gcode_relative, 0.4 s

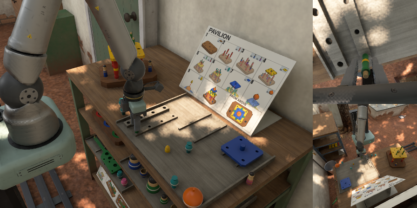R 346 -99 913, -1 0 -100, -21 -98 0, 26. Base. Camera -2 -743 1533, 46 67 -59, 83 -56 0

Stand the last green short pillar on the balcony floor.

G91 G1 X-0.2 Y0.0 Z-0.4 A0.0 B0.0 C0.0 S16.2
